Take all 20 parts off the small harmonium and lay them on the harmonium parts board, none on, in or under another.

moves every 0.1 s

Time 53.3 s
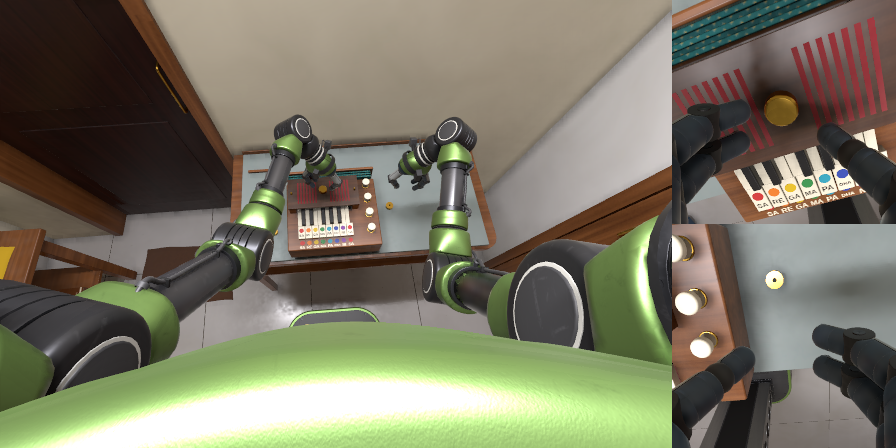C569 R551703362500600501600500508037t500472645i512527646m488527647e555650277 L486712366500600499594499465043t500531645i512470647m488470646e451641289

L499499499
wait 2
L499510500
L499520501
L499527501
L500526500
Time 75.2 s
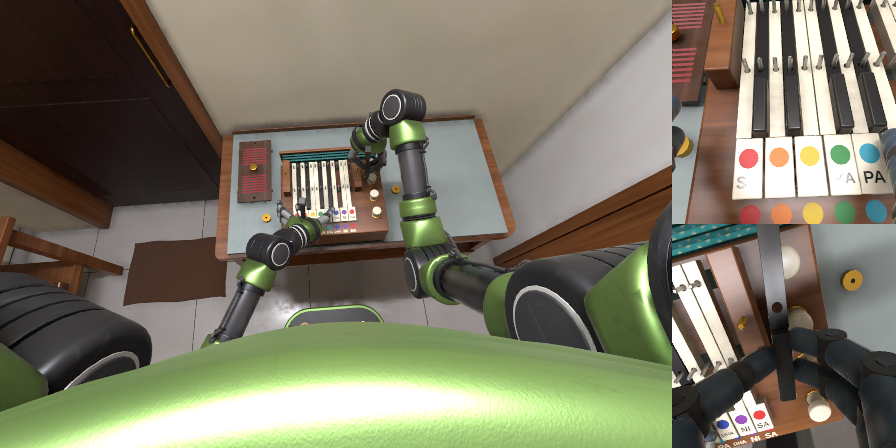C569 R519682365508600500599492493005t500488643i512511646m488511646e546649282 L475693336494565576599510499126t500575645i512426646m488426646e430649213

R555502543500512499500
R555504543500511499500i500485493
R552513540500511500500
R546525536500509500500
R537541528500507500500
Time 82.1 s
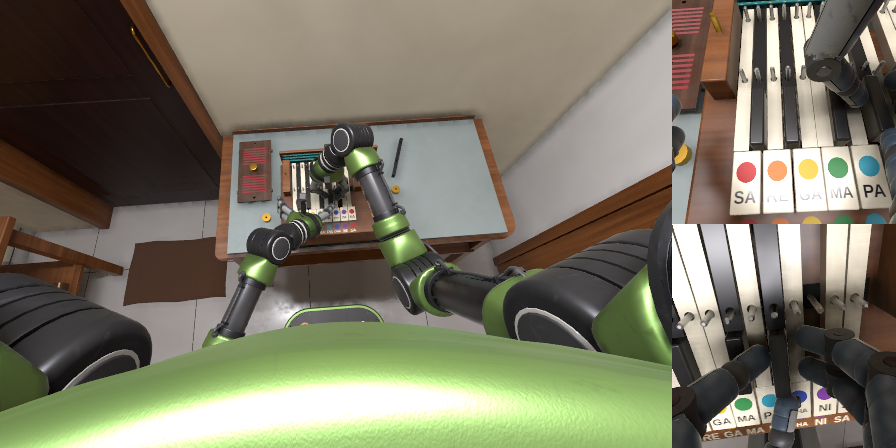C569 R493695350509599495599492509015t500483645i512515647m488516647e540650276 L475693339494565576599511498126t500575646i512426646m488426646e431649216

Ri500495500m500494500
Rt500505498i500495498m500495498
Rt500514494i500489494m500489494
Rt500523488i500482490m500482490
Rt500524487i500480490m500481490
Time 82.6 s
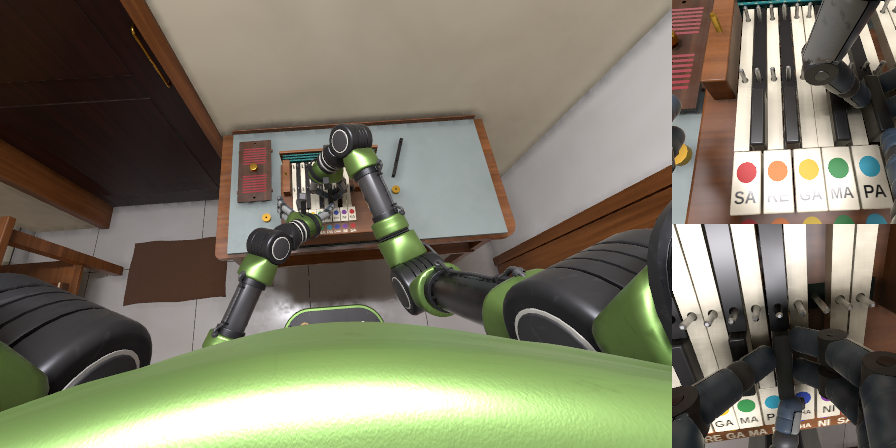C569 R493696350509599495599491509006t500488643i512511646m488511645e540650276 L476693339494565576599511498126t500575646i512426646m488426646e432649216

R500499499501500500500 L500499500
R500499498504500500500i500480490 L500499497
R500498496508500500500 L500498493
R500494496509500501500 L496497489501499500500
R501488496508500501500 L491496486t500498501
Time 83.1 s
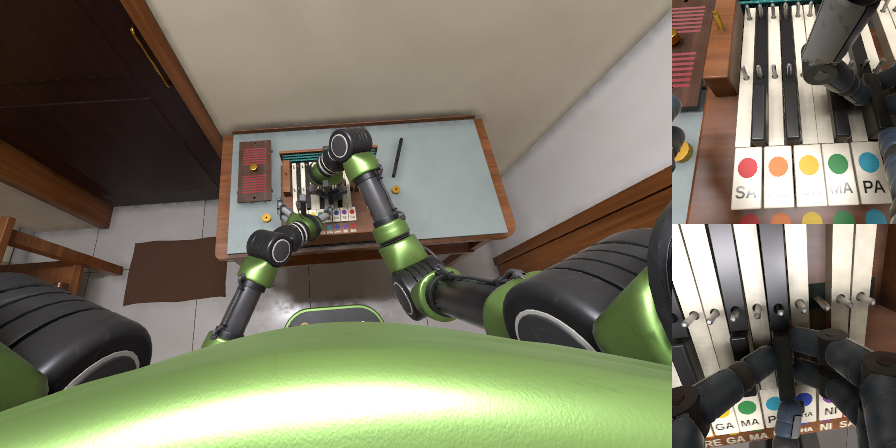C569 R493696349509600500599491509005t500488643i512511646m488510645e542651273 L475692337494565576599511499126t500573646i512426646m488426646e431649214

R501479497 L485497487t500501500
R500473498 L482498490t500502499
R500472499500500500500 L486501496t500502499
R500475500498500499500 L491502502
R500482501 L496502504
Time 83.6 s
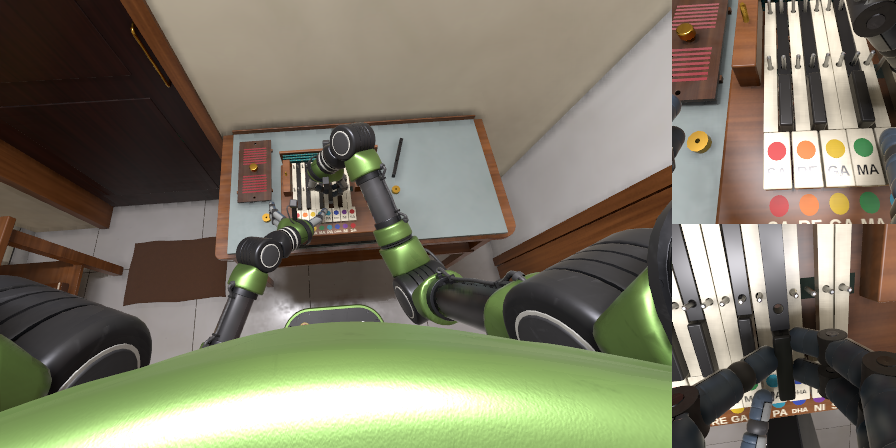C569 R493687349508600504599491508005t500488643i512511646m488510645e542651272 L470692335494565576599511499126t500574646i512426646m488426646e432647210

Lt500501500
R500496499499500500500
hold
L500500498
R501499499
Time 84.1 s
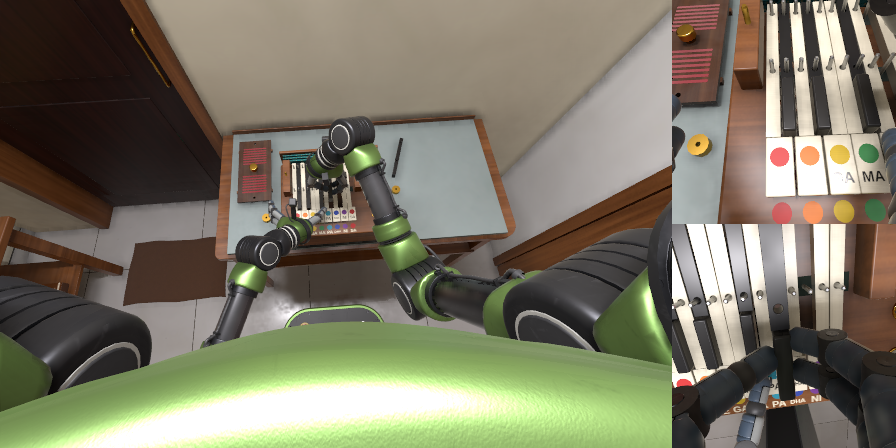C569 R493685349509600502599491508005t500488643i512511646m488510645e541651274 L470692335494565576599511499126t500575646i512426646m488426646e432648210

hold
hold
hold
R500499500
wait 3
R511499504500502500500t500521490m500482492
R522497511500504500500t500519491i500482492m500484493
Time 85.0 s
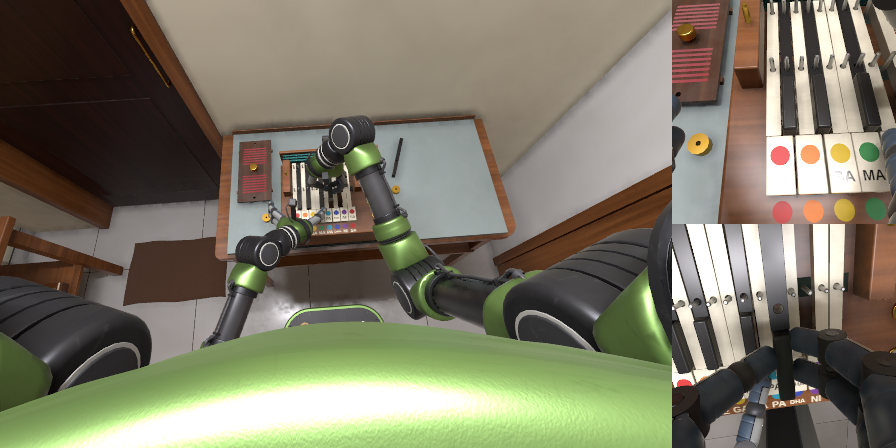C569 R493685349509600502599491508005t500488643i512511646m488510645e541651274 L470693335494565576599511499126t500575646i512426646m488426646e432648210

R538496520500507500500t500518491i500483492
R548495528500509500500t500517492m500485494
R556497534500510500500i500484493
R560498538500510500500t500516493m500486494
R563500538500510500500i500485493
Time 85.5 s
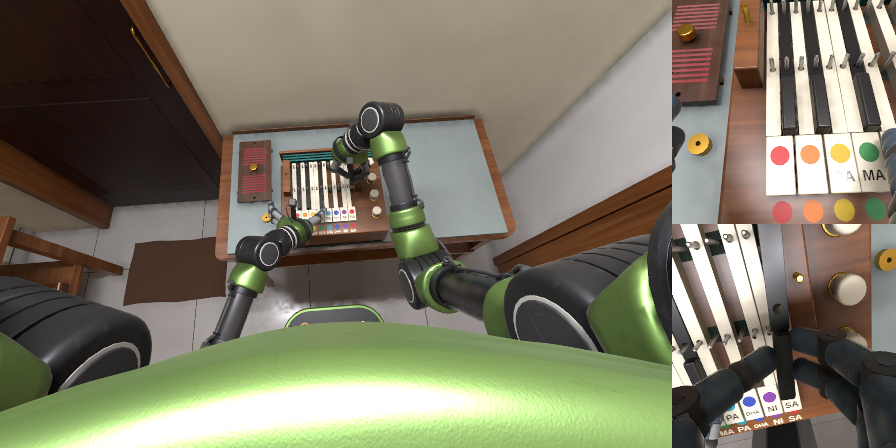C569 R510684360509600501600491497006t500488643i512511646m488511646e544650279 L470693335494565576599511499126t500575646i512426646m488426646e432648210

R564500537500510500500
R563501537500510499500
R562501537500509499500
R561501537500509499500
R561503536500509500500
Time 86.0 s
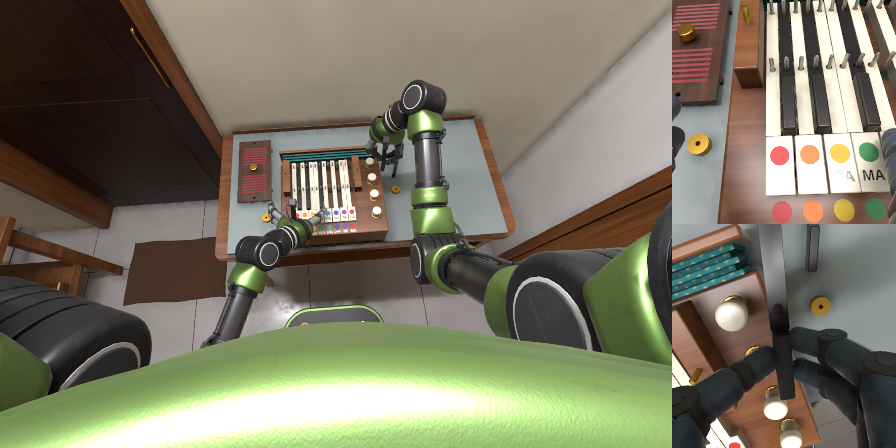C569 R534684375509600499598491485006t500488643i512511646m488511646e550646289 L470693335494565576599511499126t500575646i512426646m488426646e432648210

R559510534500509500500
R555520531500508500500
R545536525
R534550520501503499500
R522560514
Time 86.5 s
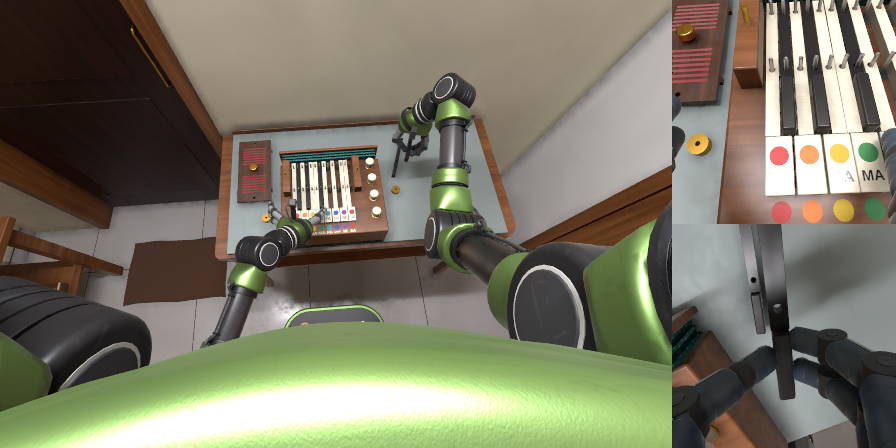C569 R554694387508600497597492475006t500488643i512511646m488511646e557641298 L469693335494565576599511499126t500575646i512426646m488426646e432647210

R514565509501501499500
R509561505
R507554502
R504538500
R502524498
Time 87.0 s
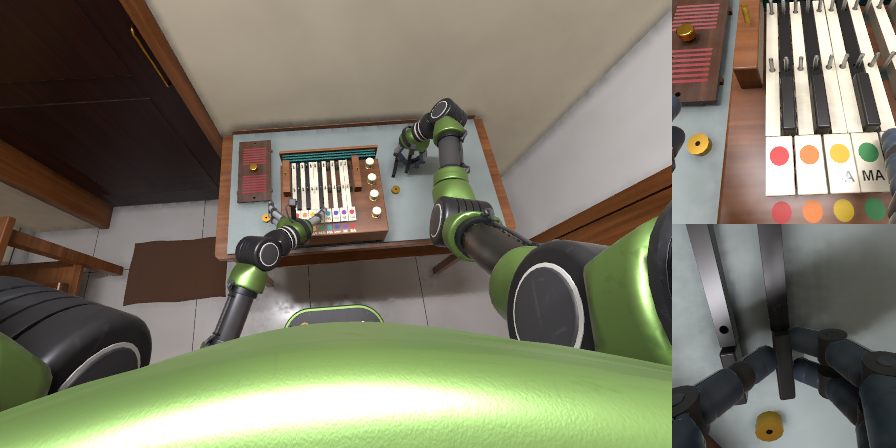C569 R558716390509600497596491475006t500488643i512511646m488511646e559638303 L469693335494565576599511499126t500575646i512426646m488426646e432647210

R501512498
R500505498
hold
hold
hold
hold
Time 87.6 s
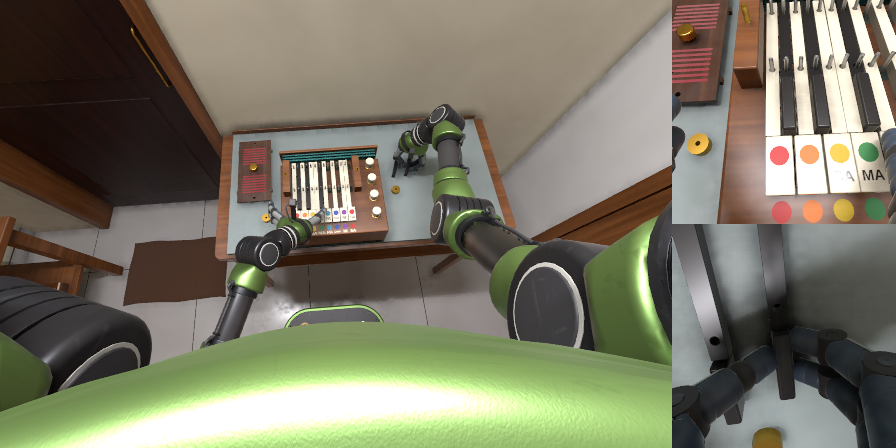C569 R559719389509600498596491475006t500488643i512511646m488511646e559637304 L469693335494565576599511499126t500575646i512426646m488426646e432647210

hold
R499499499
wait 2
R499499499t500508497i500492497m500493497
Rt500501500i500499500m500499500
Rt500499500i500501500m500501500
Rt500497500i500503500m500503500
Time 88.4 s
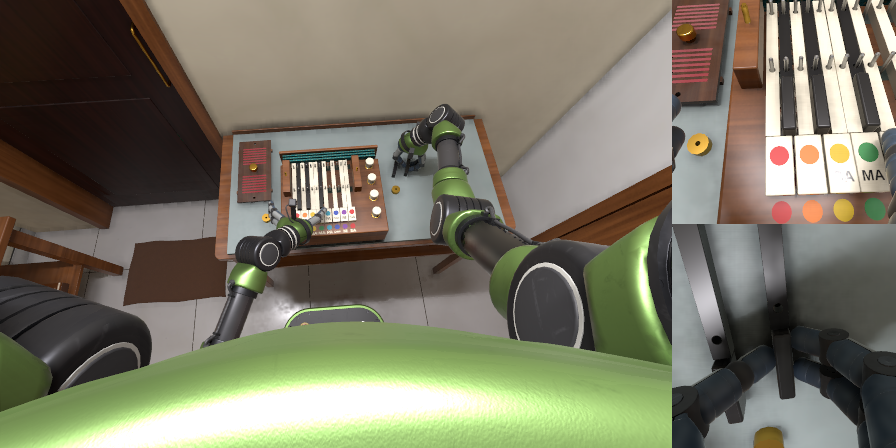C569 R558719389509600498596491475009t500486644i512513646m488512646e559638304 L469693335494565576599511499126t500575646i512426646m488426646e432647210

hold
hold
Rt500499500i500503500m500503500
Rt500498501i500503500m500503500
R500498498t500498501i500503500m500503500
Rt500497501
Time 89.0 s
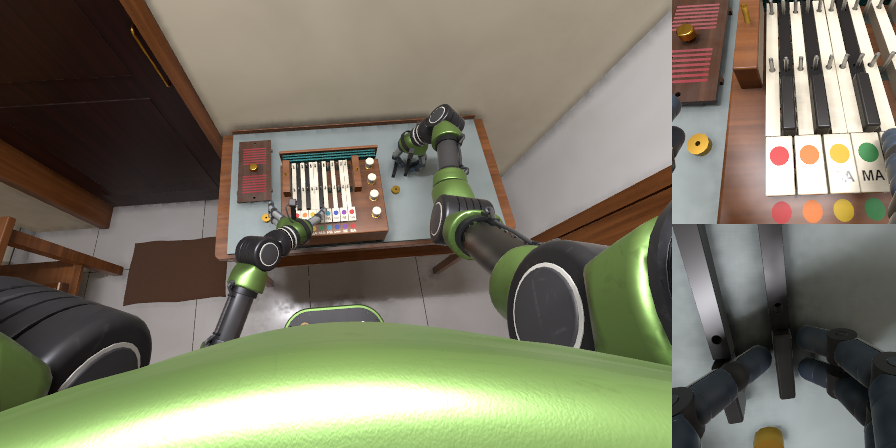C569 R558719389509600498596491475016t500483644i512517646m488517646e559638304 L469693335494565576599511499126t500575646i512426646m488426646e432647210

R500494498t500498501
R500488498m500501501
R498476498
R496460497i500501500
R491447495500499500500
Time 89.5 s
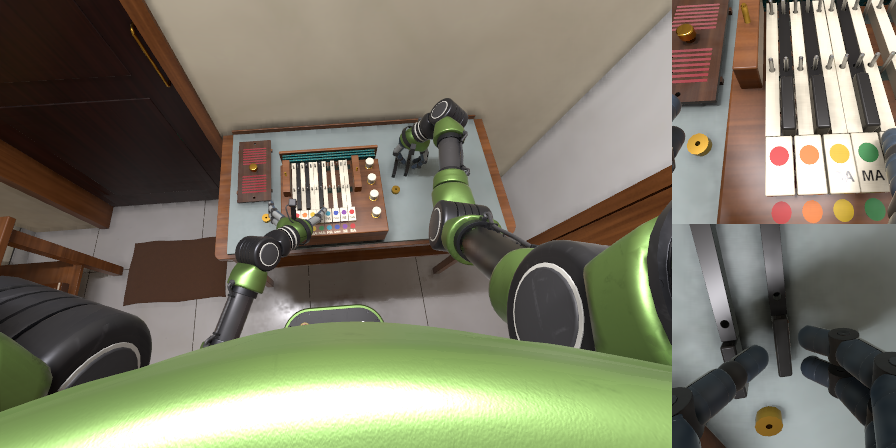C569 R558711389509600498596491475020t500481645i512518646m488518647e558639301 L469693335494565576599511499126t500575646i512426646m488426646e432647210

R483438490499497500500
R473437484499496500500
R462441477498494500500
R452452471498493500500
R444467465498492500500
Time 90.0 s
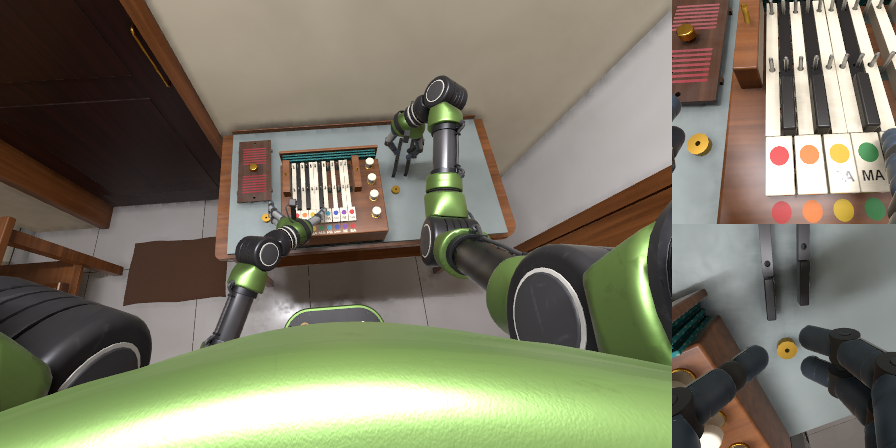C569 R546690382509600498598491481020t500481645i512518646m488518647e554643295 L469693335494565576599511499126t500575646i512426646m488426646e432647210

R438480463498492500500
R433490462498491500500
R431495462498491501500 L498502500
R431498463498491501500 L495508502
R432499464498491501500 L493511505
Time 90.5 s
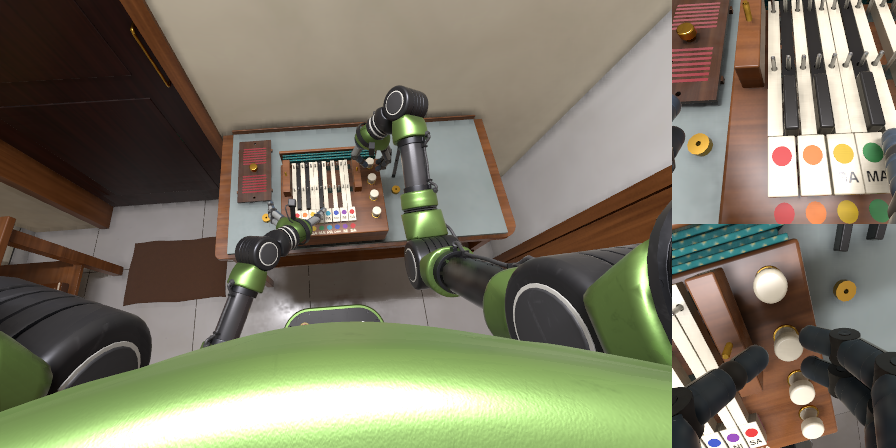C569 R523686369509600497599490492020t500481645i512518646m488518647e547647286 L469693335494565576599511499126t500575646i512426646m488426646e433648210

R432498464498491501500 L495509508
R432498463498491501500 L498505508
R433499461498491501500 L500502506
R438503462498491501500 L501500503t500499500
R445509467498492501500 L501497502
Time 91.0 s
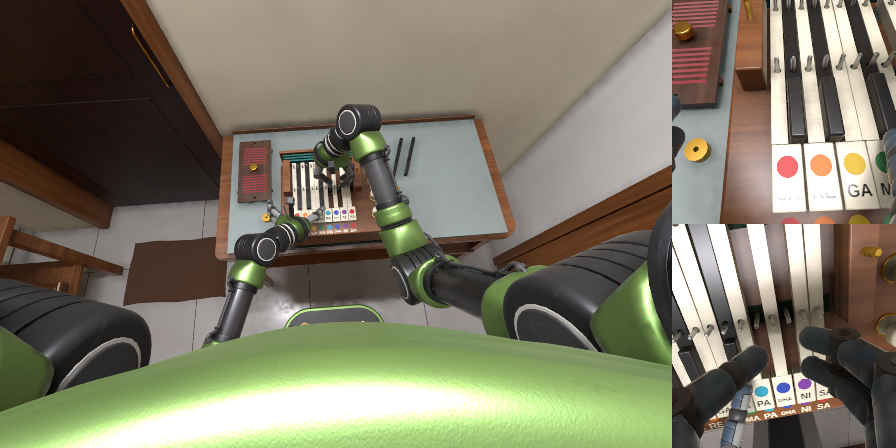C569 R497686355510599496599491504020t500481645i512518646m488518647e540649281 L468695338495565576599510499126t500576645i512426646m488426646e434648212

R458513476 L500494502t500498500
R475513486499497500500 L500490503
R488509493 L500489502t500498501
hold
R499502498 Lt500497502
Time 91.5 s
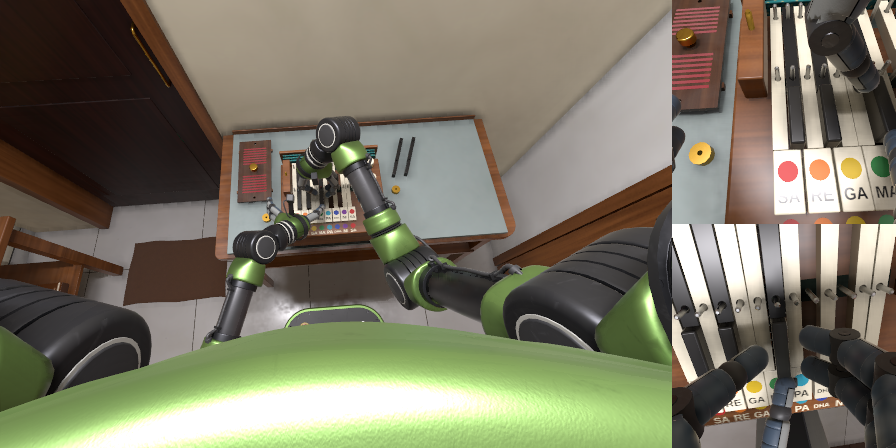C569 R486690349510599495599490509020t500481645i512518646m488518647e537649279 L468693338494565576599511498126t500577645i512426646m488426646e435649212

L500497501
Lt500496501
Lt500496501
hold
Lt500496502
hold
R501500500
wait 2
